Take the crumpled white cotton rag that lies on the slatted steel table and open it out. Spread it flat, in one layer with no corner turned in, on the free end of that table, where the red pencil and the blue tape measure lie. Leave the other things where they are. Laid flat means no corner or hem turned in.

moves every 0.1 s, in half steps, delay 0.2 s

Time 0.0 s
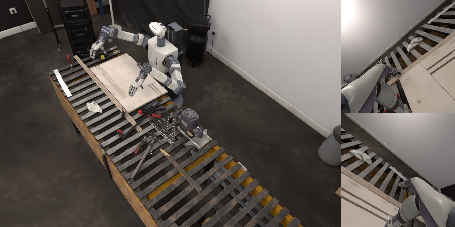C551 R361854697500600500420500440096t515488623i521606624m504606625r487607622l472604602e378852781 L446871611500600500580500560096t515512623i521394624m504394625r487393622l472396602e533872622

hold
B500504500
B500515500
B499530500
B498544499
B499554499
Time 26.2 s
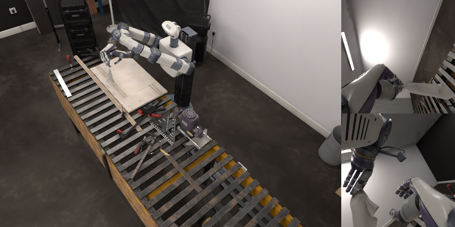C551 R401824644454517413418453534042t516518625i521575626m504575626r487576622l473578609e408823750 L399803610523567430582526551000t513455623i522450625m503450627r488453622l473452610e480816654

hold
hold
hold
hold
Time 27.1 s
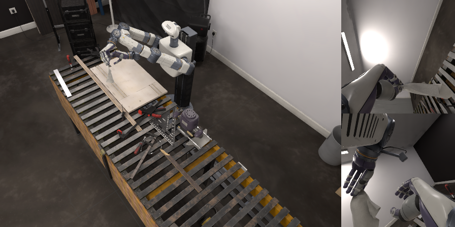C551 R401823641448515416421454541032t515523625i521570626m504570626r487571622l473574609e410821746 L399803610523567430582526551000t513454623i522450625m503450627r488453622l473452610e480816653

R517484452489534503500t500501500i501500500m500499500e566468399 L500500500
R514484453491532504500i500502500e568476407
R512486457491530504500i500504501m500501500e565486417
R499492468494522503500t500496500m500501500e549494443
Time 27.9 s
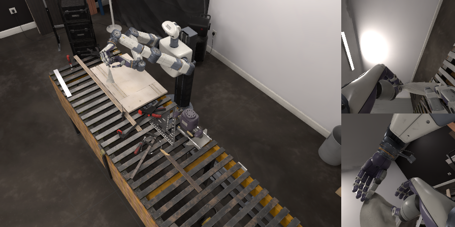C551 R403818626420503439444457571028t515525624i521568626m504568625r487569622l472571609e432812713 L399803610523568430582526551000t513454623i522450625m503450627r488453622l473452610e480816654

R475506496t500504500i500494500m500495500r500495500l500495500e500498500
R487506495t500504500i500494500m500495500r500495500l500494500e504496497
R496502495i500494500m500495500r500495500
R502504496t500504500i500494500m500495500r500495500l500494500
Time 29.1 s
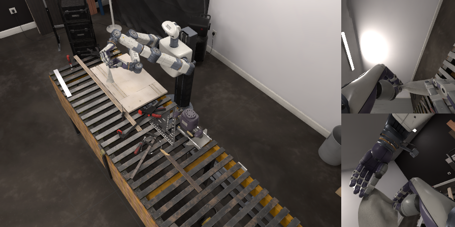C551 R398821624420503440444458571000t515536625i521550625m504550626r487551622l472551610e430815711 L399803610523567430582526551000t513454623i522450625m503450627r488453622l473452610e480816654

Rt500507499i499499500
Rt502520492i498490496m501494496
Rt504535482i498481491m501489494
Rt507545472i497474486m501486491
Rm500486492
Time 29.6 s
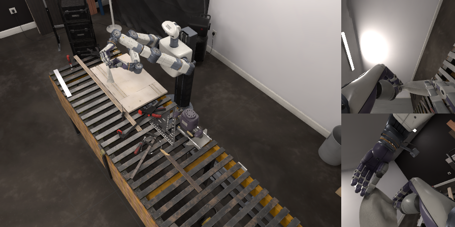C551 R398821623420503440444458571000t515539625i521551626m504548626r487547622l472549610e430816711 L399803610523567430582526551000t513454623i522450625m503450627r488453622l473452610e480816654

hold
Ri497475487
hold
Rt506542474
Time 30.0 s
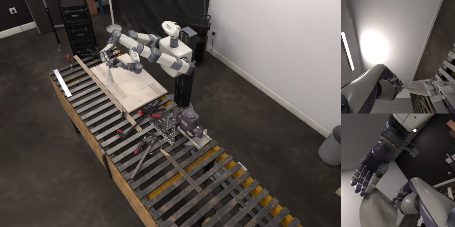C551 R398821623420503440444458571000t515541624i522550626m505547625r487547622l472549610e430816711 L399803610523567430582526551000t513454623i522450625m503450627r488453622l473452610e480816654

hold
hold
Rm501489493
hold
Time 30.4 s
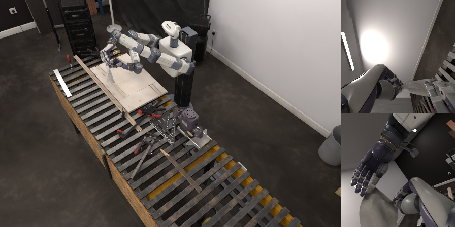C551 R398821623420503440444458571000t515542624i521550626m505546625r487547622l472549610e430816711 L399803610523567430582526551000t513454623i522450625m503450627r488453622l473452610e480816654

R503500499 L503500499502502501500
R507500499503498499500i497474486 L505500498504506500500
R513496498508496498500t507542474 L513500493509514500500e528490431
R516494500513496498500e510478510 L519502490512522502500e542486409
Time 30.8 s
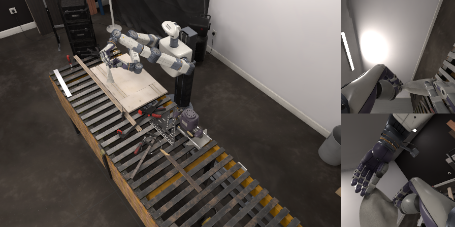C551 R398821623420503440444458571000t515542624i521550626m504545625r487547622l472549610e431816711 L399803610522568430582526551000t513454623i522450625m503450627r488453622l473452610e481816652

R521492500517494498500e518468512 L526502487517528502500e552488403
R523492499518494496500e517468514 L527502487521532503500e552496412
R522492501519494494500e513474514 L526500489521532503500e548504419
R522494501519494494500 L525502491520532504500e544512428
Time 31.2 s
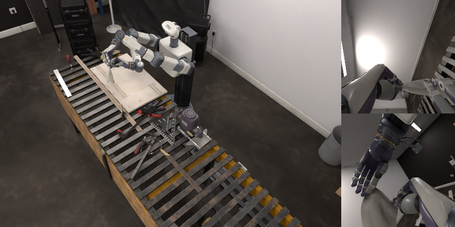C551 R401820623423510437441453566000t515542624i521550626m504545624r487547622l472549610e432812712 L402804609512573433588523541000t512454623i522451625m503450627r488453622l473452610e488814636

R522494498519492494500 L525504488520532504500
R522492496519492494500 L526504487520532504500
R524490497521492495500 L526504485521532503500
R525490500523490495500 L528504486521530503500
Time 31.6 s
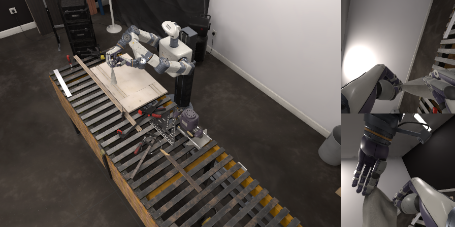C551 R406819623426521436436447556000t515542624i521550626m504545624r487547622l472549610e434807715 L407805607495582444595521523000t512454623i522451625m503450627r488453622l473452610e498816621

R525488500526490494500 L528504486520530504500
R526490498526490494500 L527506487519532503500
R527490496526490494500 L526506485519532503500
R527490496526490494500 L527506483519530503500
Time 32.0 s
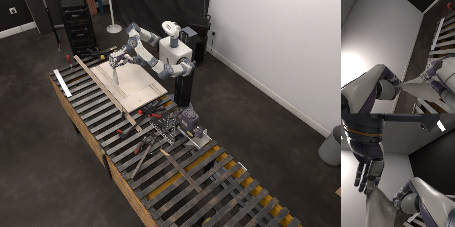C551 R412817622431535436431441542000t515542624i521550626m504545624r487547622l472549610e436803719 L412806605482589459598522504000t512454623i522451625m503450627r488453622l473452610e505821610

R525488495529488493500e502488513 L527504483519528503500
R525488495532488492500e499492511 L527506487519528503500
R525488495534488491500e502492508 L527508487519528503500
R526488494534486491500 L528508486517528502500
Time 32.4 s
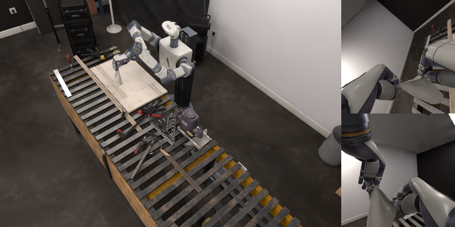C551 R418816621438550439426438525000t515543624i521551626m504546625r487547622l472549610e437800722 L418807602472593476596525485000t512454623i522451625m503450627r488453622l473452610e509827603

R529488493533486493500 L526508485517526502500
R526488494533486493500 L526506487515524501500
R526488494534486491500 L525508488514524503500
R524490493534488491500 L524506490512522502500
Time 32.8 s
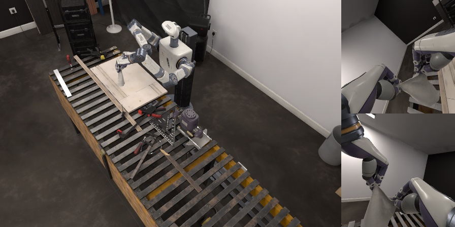C551 R423814621447567448421439502000t515543624i522551626m504545624r487547622l472549610e439798723 L423809600467594494591530470000t512454623i522451625m503450627r488453622l473452610e512832599

R523490492534488491500 L524508490512520502500
R523490492534486491500 L524506490512518502500
R522490494532486492500e511508479 L522506489512518502500
R522492494531488494500e514508474 L521506491511518501500
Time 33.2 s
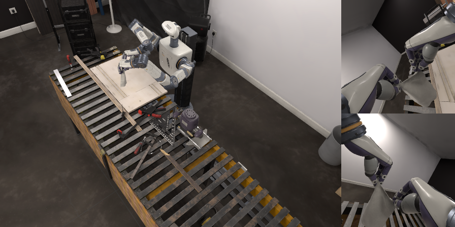C551 R429813620455581463418446480000t516543624i522551626m504545624r487547622l472549610e442797721 L428810599465593508584535459000t512454623i522451625m503450627r488453622l473452610e514835597

R517496493526490494500 L517504493509516500500
R512496495518492496500 L513504493507510499500
R506498497510496499500 L506502497504506500500
R502498501
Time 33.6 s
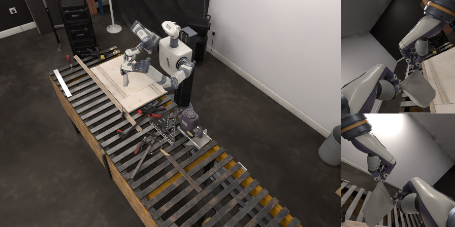C551 R434811619463590478418457462000t515543624i522551626m504545624r487547622l472549610e445798716 L433811597465592519578540452000t512454623i522451625m503449627r488453622l473452610e514837597

hold
hold
hold
hold
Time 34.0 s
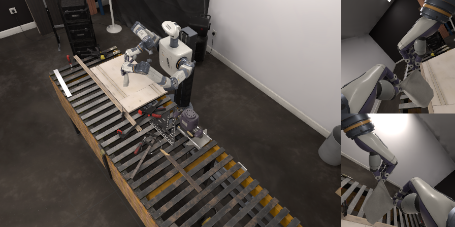C551 R435811619464591481419459459000t515543624i522551626m504545624r487547622l472549610e447798715 L434811597466591522577541450000t512454623i522451625m503449627r488453622l473452610e514838597

hold
hold
hold
hold
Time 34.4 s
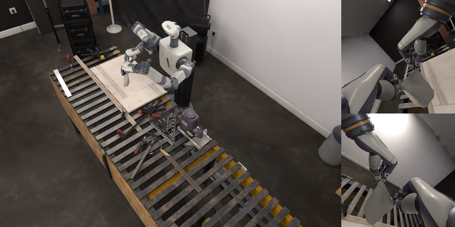C551 R435811619463591481419459459000t515543624i522551626m504545624r487547622l472549610e447798715 L434811597466591522577541451000t512454623i522451625m503449627r488453622l473452610e514838597

hold
hold
hold
hold
hold
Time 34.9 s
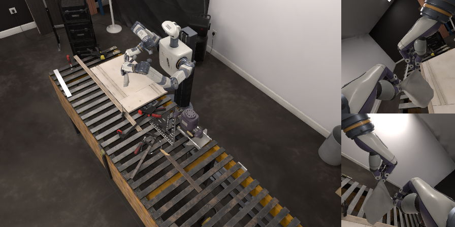C551 R435811619463591481418459459000t515543624i522551626m504545624r487547622l472549610e447798715 L434811597466591522577541451000t512454623i522451625m503449627r488453622l473452610e514838597

hold
hold
hold
hold
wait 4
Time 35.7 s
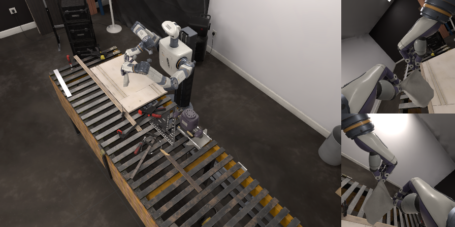C551 R435811619463591481418459459000t515543624i521551626m504545624r487547622l472549610e447798715 L434811597466591522577541451000t512454623i522451625m503449627r488453622l473452610e514838597

hold
hold
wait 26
B500504500
B500508500
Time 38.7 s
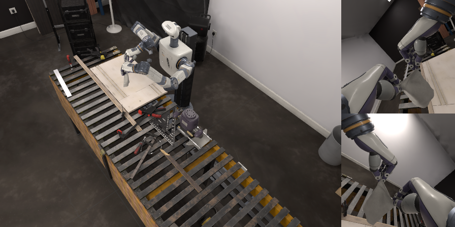C551 R435811619463591481418459459000t515543624i522551626m504545624r487547622l472549610e446798715 L434811597466591522577541451000t512454623i522451625m503449627r488453622l473452610e514838597

L502500496500500500500 B500513500
B500518501
B499522501
B499526500
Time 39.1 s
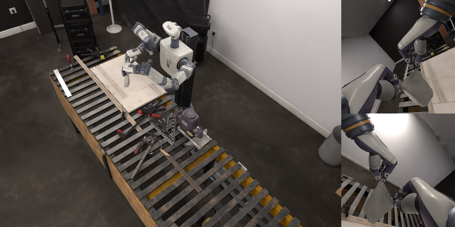C551 R437811616464591481418459459000t515543624i522551626m504545624r487547622l472549610e448798713 L436811594466592522577540451000t512454623i522451625m503449627r488453622l473452610e516838594

L503500499 B499530500
B499534501
B499538501
B499542501
